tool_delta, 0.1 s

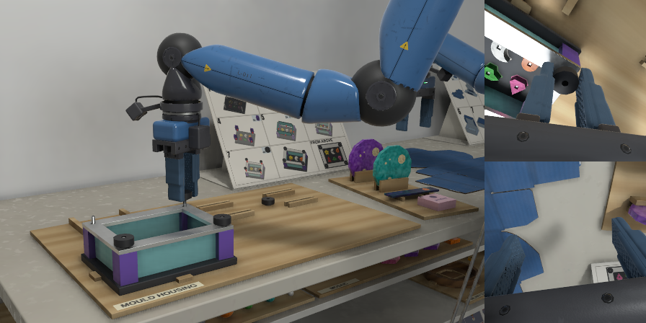R 444 204 1402, 0 100 0, -77 0 -63, 94. L -98 247 895, 0 100 0, 53 0 85, 26. Base. Camera 345, 0 21 98, 100 -1 0

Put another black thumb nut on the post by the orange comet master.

L500500505500501500475 B500500500
